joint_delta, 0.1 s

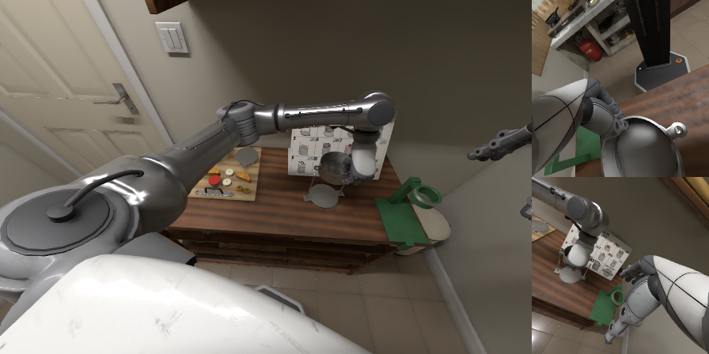R joints 58 82 -20 126 -93 89 -136, 463 -252 422, 0 0 -100, 97 25 0, 104, tips 9 -10 133, 25 112 135, 7 113 135, -11 113 131. L joints 72 23 -57 93 96 -94 -65, 562 -48 197, 21 13 -97, 82 52 24, 0, tips 17 -42 134, 18 -55 135, 7 -49 68, -12 -47 60. Torso joints 728. Base. Head 25 51. Camera 124 31 661, 57 27 -78, 43 -90 0

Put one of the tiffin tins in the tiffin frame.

R501500500501500501501500t500500500i500500500r500500500 L491497493498490506495500t504472488i505523489m500500500r500500500 B500500500
